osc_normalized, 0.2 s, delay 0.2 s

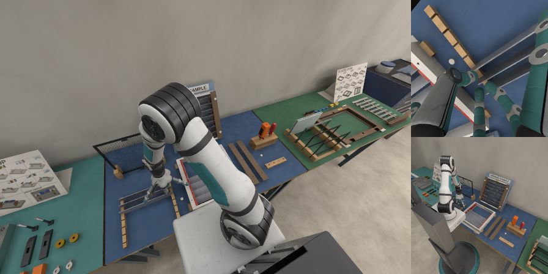R 397 225 104, -9 -1 -100, 100 -1 -9, 19, tips 0 -17 147, 112 -36 129, 11 14 146, -10 14 147, -113 -36 129. Base. Camera 13 158 922, 59 -26 -76, -40 -92 0

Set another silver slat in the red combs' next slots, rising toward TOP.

[-0.023, 0.232, -0.035, -0.010, -0.141, 0.000, 0.76, 0.000, 0.000, 0.000, 0.000, 0.000, 0.000, 0.000, 0.000, 0.000, 0.000, 0.000, 0.000, 0.000, 0.000, 0.000, 0.000, 0.000, 0.000]
